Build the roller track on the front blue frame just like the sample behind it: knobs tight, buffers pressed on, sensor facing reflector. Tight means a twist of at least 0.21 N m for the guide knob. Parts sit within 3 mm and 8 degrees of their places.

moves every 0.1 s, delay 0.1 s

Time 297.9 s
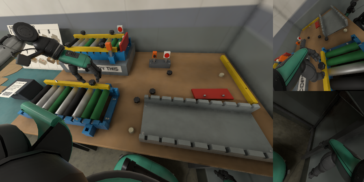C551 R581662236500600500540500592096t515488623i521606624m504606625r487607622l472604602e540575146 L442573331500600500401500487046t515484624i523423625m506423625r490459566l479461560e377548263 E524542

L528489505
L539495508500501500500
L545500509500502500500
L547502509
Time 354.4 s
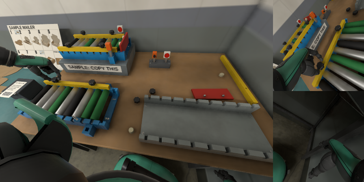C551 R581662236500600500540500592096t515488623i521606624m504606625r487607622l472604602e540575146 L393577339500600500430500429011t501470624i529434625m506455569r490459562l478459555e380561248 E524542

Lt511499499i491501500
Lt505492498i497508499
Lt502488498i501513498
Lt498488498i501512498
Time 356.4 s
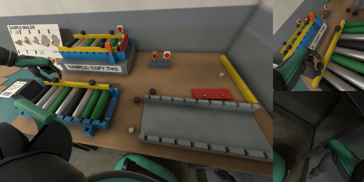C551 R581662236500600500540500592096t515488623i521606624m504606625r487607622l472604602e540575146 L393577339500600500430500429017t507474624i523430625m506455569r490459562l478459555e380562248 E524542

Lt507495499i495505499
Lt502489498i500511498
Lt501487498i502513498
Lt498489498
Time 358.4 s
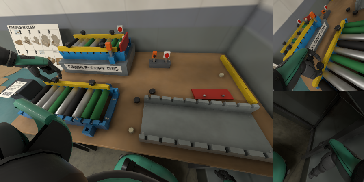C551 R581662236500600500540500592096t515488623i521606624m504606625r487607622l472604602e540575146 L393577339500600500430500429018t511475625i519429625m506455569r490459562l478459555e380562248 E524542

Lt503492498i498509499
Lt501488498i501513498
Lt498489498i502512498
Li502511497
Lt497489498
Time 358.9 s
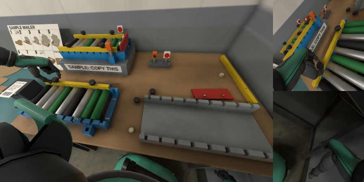C551 R581662236500600500540500592096t515488623i521606624m504606625r487607622l472604602e540575146 L393577339500600500430500429014t516473624i515433625m506455569r490459562l478459555e380562248 E524542

Lt497489498i503511497
Lt496488497i504511497
Lt496488497i505512497
Lt496487497i504512497
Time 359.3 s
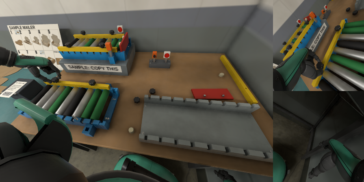C551 R581662236500600500540500592096t515488623i521606624m504606625r487607622l472604602e540575146 L393577339500600500430500429013t512472624i518433625m506455569r490459562l478459555e380562248 E524542

Li503512497
Lt499487498
Lt497498500i502501500
Lt497501500i503498500
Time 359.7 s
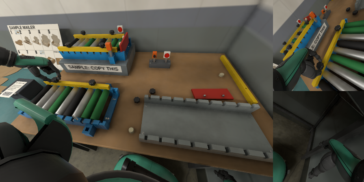C551 R581662236500600500540500592096t515488623i521606624m504606625r487607622l472604602e540575146 L393577339500600500430500429011t506471624i524435625m506455569r490459562l478459555e380562248 E524542

Lt497502500i503496500
Lt500503500i499496500
Lt505504500i494496500
Lt510504500i490497500
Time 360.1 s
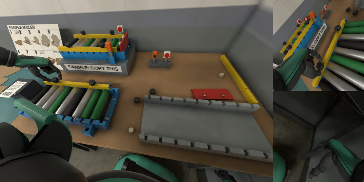C551 R581662236500600500540500592096t515488623i521606624m504606625r487607622l472604602e540575146 L393577339500600500430500429016t504474624i525431625m506455569r490459562l478459555e380562248 E524542

Lt511502500i490498500
Lt508499499i494501499
Lt504493499i498507499
Lt501488498i501512498
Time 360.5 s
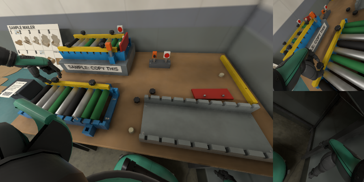C551 R581662236500600500540500592096t515488623i521606624m504606625r487607622l472604602e540575146 L393577339500600500430500429018t516475624i515430625m506455569r490459562l478459555e380562248 E524542

Lt501488498i502512498
Lt498489498i502511498
hold
hold
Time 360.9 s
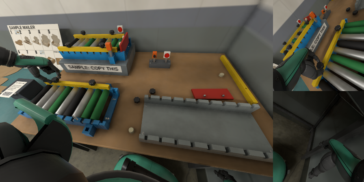C551 R581662236500600500540500592096t515488623i521606624m504606625r487607622l472604602e540575146 L393577339500600500430500429013t516472624i515433625m506455569r490459562l478459555e380562248 E524542

Lt498489497
Li502511497
Lt498489497
hold
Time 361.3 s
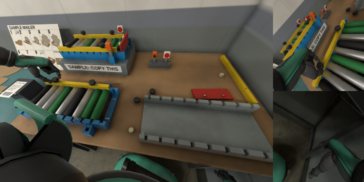C551 R581662236500600500540500592096t515488623i521606624m504606625r487607622l472604602e540575146 L393577339500600500430500429013t514472624i516433625m506455569r490459562l478459555e380562248 E524542

Lt498489497i502511497
hold
Lt499501500i501498500
Lt499504500i501495500
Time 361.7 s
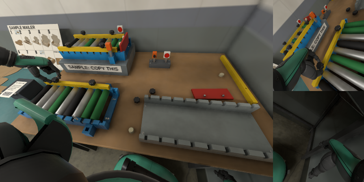C551 R581662236500600500540500592096t515488623i521606624m504606625r487607622l472604602e540575146 L393577339500600500430500429013t513473624i517433625m506455569r490459562l478459555e380562248 E524542

Lt500504500
Lt502502500i499497500
Lt503501500i497499500
Lt504500500i496500500
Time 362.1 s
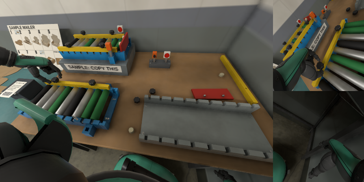C551 R581662236500600500540500592096t515488623i521606624m504606625r487607622l472604602e540575146 L393577339500600500430500429020t513476624i517429625m506455569r490459562l478459555e380562248 E524542

Lt503499500i498501500
Lt502495499i500505499
Lt501490498i501511498
Lt500487498i501513498
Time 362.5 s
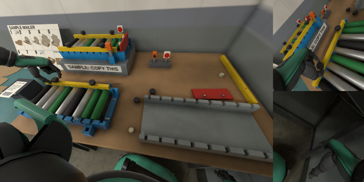C551 R581662236500600500540500592096t515488623i521606624m504606625r487607622l472604602e540575146 L393577339500600500430500429016t517474624i515431625m506455569r490459562l478459555e380562248 E524542

Lt498489498i502511498
hold
Lt498490498
hold
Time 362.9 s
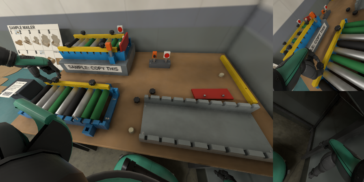C551 R581662236500600500540500592096t515488623i521606624m504606625r487607622l472604602e540575146 L393577339500600500430500429013t516472624i516433625m506455569r490459562l478459555e380562248 E524542

Lt498490498
hold
Lt498489497
hold
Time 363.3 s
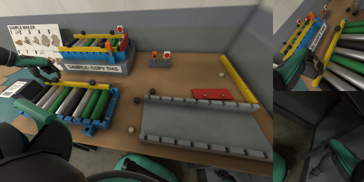C551 R580662236500600500540500592096t515488623i521606624m504606625r487607622l472604602e540575146 L393577339500600500430500429013t515473624i516433625m506455569r490459562l478459555e380562248 E524542

hold
Lt501491498i501509498
Lt500497499i500502499
Lt500503500i500497500
Lt500504500i500496500
hold
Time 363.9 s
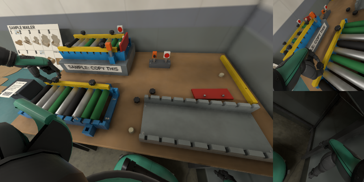C551 R581662236500600500540500592096t515488623i521606624m504606625r487607622l472604602e540575146 L393577339500600500430500429015t515474624i516432625m506455569r490459562l478459555e380562248 E524542

hold
Li499499500
Li499500500
Lm500500501
L500500500t500501500m500500502r500501503l500502503
Lm500500502
Lt500497500i500502500m500501504r500500503l501501504
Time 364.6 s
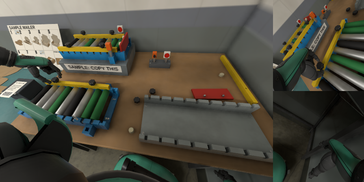C551 R581662236500600500540500592096t515488623i521606624m504606625r487607622l472604602e540575146 L393577339500600500430500429020t515477624i515429625m506455570r490459563l478460556e380562248 E524542

Lt500495500i500504500
Lr500500501
Lt500499500i500504500m500500501
Li500499500
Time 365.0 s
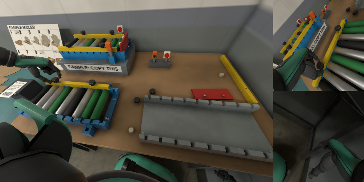C551 R581662236500600500540500592096t515488623i521606624m504606625r487607622l472604602e540575146 L393577339500600500430500429015t515474625i515431625m506456574r490460566l479461560e380562248 E524542

Lt500495499i500503499r500500499l500500499
Lm500500497r500500497l500500497
hold
Lt500496499m500500497r500500497l500500497
Lm500500497r500499498
Lr500499498l500499498
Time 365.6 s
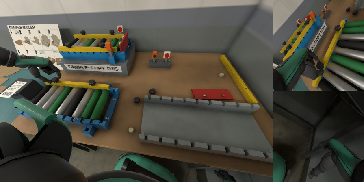C551 R581662236500600500540500592096t515488623i521606624m504606625r487607622l472604602e540575146 L393577339500600500430500429014t515473624i515432625m506456570r490460562l479461556e380562248 E524542

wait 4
Lt500495499i500504500m500500499r500500499
Ll500500499
Li501504499m500500498
Lt500494499i501505499r500499499
hold
Lt500493499
Li500505499r499500499
Lm500499499l500499499
Lt501492498i501507498m500500501r500500501l500500501
Lt500502500i500498500m500500502r501500502
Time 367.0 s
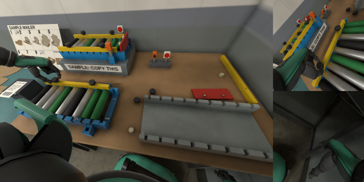C551 R581662236500600500540500592096t515488623i521606624m504606625r487607622l472604602e540575146 L393577339500600500430500429014t515473625i515432625m507456566r490458559l478459553e380562248 E524542

Lt500505500i500495500m500501503r501500503l501501503
Lm500500503r500500503
Lt501503500i499497500m500500503l500500502
Lt502501500r500500502l500500502
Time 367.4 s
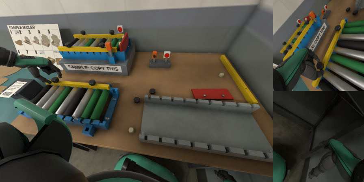C551 R581662236500600500540500592096t515488623i521606624m504606625r487607622l472604602e540575146 L393577339500600500430500429020t515477625i515428625m507457570r490458562l479460556e380562248 E524542

Lm500500502
Lt501497500i500503500r500500502
Lt501492499i501509499m500500502l500500501
Lt500487498i501513498
Lt498488498i502512498
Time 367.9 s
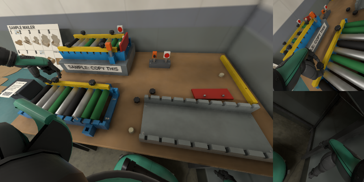C551 R581662236500600500540500592096t515488623i521606624m504606625r487607622l472604602e540575146 L393577339500600500430500429014t517473624i515432625m507457572r490458565l479460559e380562248 E524542

Lt497490498
Lt496490498i503510498r500500501
Lt495489498i504510498l500500501
Lt494488498i505511498m500499501
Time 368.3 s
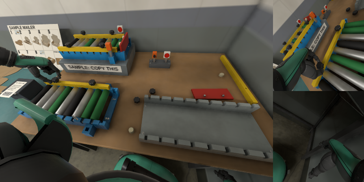C551 R580662236500600500540500592096t515488623i521606624m504606625r487607622l472604602e540575146 L393577339500600500430500429013t515472625i517433625m507457573r490458566l479460559e380562248 E524542

Lt494487498i506512497
Lt494486498i505512497
Lt496485498i503513497
Lt498485498i501512497
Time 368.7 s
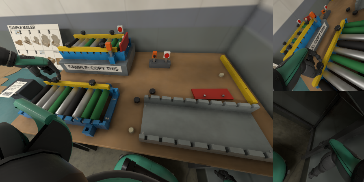C551 R581662236500600500540500592096t515488623i521606624m504606625r487607622l472604602e540575146 L393577339500600500430500429009t505470625i526437625m507456574r490458566l479460560e380562248 E524542

Lt495496499i504502500
Lt495499499i504499500
Lt495501499i505497500
Lt499503500i502495500
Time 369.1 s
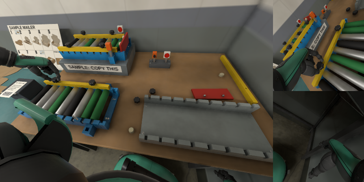C551 R581662236500600500540500592096t515488623i521606624m504606625r487607622l472604602e540575146 L393577339499600500430500429005t498467624i532439625m507456574r490458566l479460560e380562248 E524542

Lt506507500i494492500
Lt514509500i486491500
Lt518507500i483494500
Lt513503500i488499500
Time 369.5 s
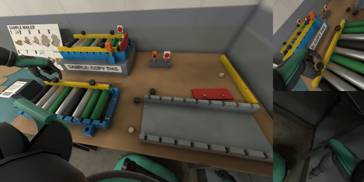C551 R581662236500600500540500592096t515488623i521606624m504606625r487607622l472604602e540575146 L393577339500600500430500429017t507475624i523429625m507456574r490458566l479460560e380562248 E524542

Lt507496500i495505500
Lt502489499i500511499
Lt501487498i501513498
Lt498490498
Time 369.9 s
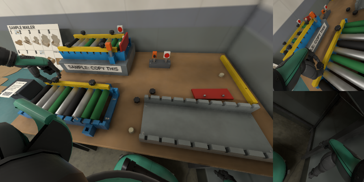C551 R581662236500600500540500592096t515488623i521606624m504606625r487607622l472604602e540575146 L393577339500600500430500429013t516472624i515433625m507456574r490458566l479460560e380562248 E524542

Lt497490498i502510498
Lt496490497i504510497
Lt495489497i506511497
Lt494487498i506511497
Lt494486498i505512497
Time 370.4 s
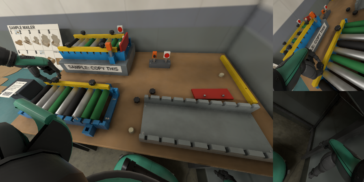C551 R581662236500600500540500592096t515488623i521606624m504606625r487607622l472604602e540575146 L393577339500600500430500429013t513472624i519433625m507456574r490458566l479460560e380562248 E524542

Lt495485498i504513497
Lt497485498i503513497
Lt498485498i500512497
Lt493496499i504500500
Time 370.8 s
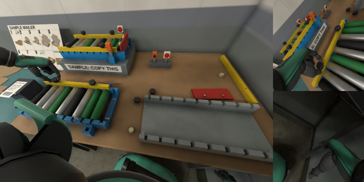C550 R580662236500600500540500592096t515488623i521606624m504606625r487607622l472604602e540575146 L393577339499600500430500429008t505470625i528439625m507456574r490458566l479460560e380562248 E524542

Lt491499499i505497501
Lt493500499i504496501
Lt502505499i498493500
Lt511508500i489491500
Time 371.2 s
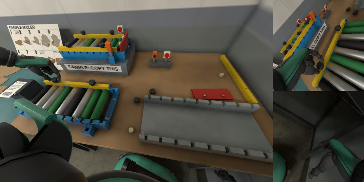C551 R581662236500600500540500592096t515488623i521606624m504606625r487607622l472604602e540575146 L393577339499600500430500429007t496469625i533437625m507456574r490458566l479460560e380562248 E524542

Lt517508500i483492500
Lt516505500i486496500
Lt510499499i492502499
Lt504492499i498509499
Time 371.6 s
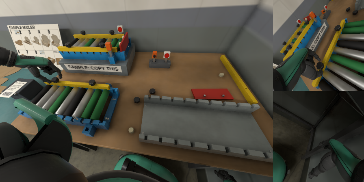C551 R581662236500600500540500592096t515488623i521606624m504606625r487607622l472604602e540575146 L393577339500600500430500429019t513476625i517428625m507456574r490458566l479460560e380562248 E524542

Lt501488498i501513498
Lt498489498
Lt497490498i502510498
Lt496490498i503510498
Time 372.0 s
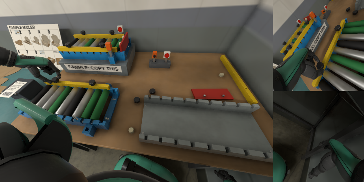C551 R581662236500600500540500592096t515488623i521606624m504606625r487607622l472604602e540575146 L393577339500600500430500429013t516473624i515433625m507456574r490458566l479460560e380562248 E524542

Lt495489498i505510498
Lt494488497i506511497
Lt493487498i506512497
Lt493485498i505513497
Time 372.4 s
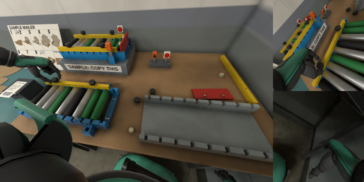C551 R581662236500600500540500592096t515488623i521606624m504606625r487607622l472604602e540575146 L393577339500600500430500429012t513472625i521434625m507456574r490458566l479460560e380562248 E524542

Lt493485498i503512498
Lt493484498i501512498
Lt489495498i504500500
Lt488497498i505497500
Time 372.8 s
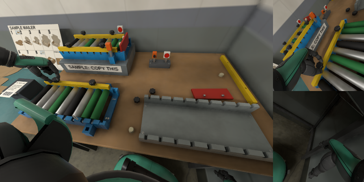C550 R580662237500600500540500592096t515488623i521606624m504606625r487607622l472604602e540575147 L393576338500600500430500429007t508470627i528441625m507456574r490458566l479460560e380562248 E524542

Lt489498498i505495500
Lt498502499i501494500
Lt508507500i493492500
Lt515509500i485492500
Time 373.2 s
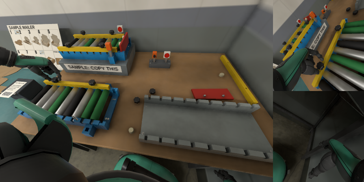C551 R581662236500600500540500592096t515488623i521606624m504606625r487607622l472604602e540575146 L393577339500600500430500429009t497469625i532435625m507456574r490458566l479460560e380562248 E524542

Lt517507500i483494500
Lt512501499i489500500
Lt506494499i496506500
Lt502489498i501512499
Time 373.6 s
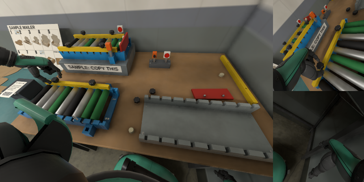C551 R581662236500600500540500592096t515488623i521606624m504606625r487607622l472604602e540575146 L393577339500600500430500429018t516476624i515429625m507456574r490458566l479460560e380562248 E524542

Lt501488498i502512498
Lt498490498
Lt496490498i502510497
Lt495489498i503510497
Lt494488498i505511497
